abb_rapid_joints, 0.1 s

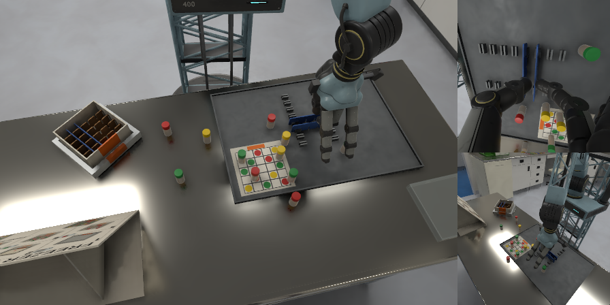R joints -19 32 12 114 -5 43 25, 540 285 951, -14 -2 -99, 98 17 -14, 5, tips 0 -15 176, 30 125 157, 0 13 178, -30 125 157. Torso joints 530. Camera 1022 30 1583, -51 2 -86, 4 100 0
MoveAbsJ [-19.4,31.5,12.2,113.8,-5.0,43.2,24.5], vmax, fine, tool0;
g_MoveTo 4.6;
Set_thumb [0.0,-15.2,176.0];
Set_index [30.3,124.6,156.7];
Set_middle [0.0,12.6,178.0];
Set_ring [-30.3,124.8,156.9];
Set_torso [530.3];

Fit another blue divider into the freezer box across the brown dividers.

MoveAbsJ [-19.4,32.2,12.1,113.9,-5.1,42.3,24.6], vmax, fine, tool0;
g_MoveTo 5.0;
Set_thumb [0.0,-15.2,176.1];
Set_index [30.3,124.6,156.6];
Set_middle [0.0,13.4,178.4];
Set_ring [-30.3,124.9,157.2];
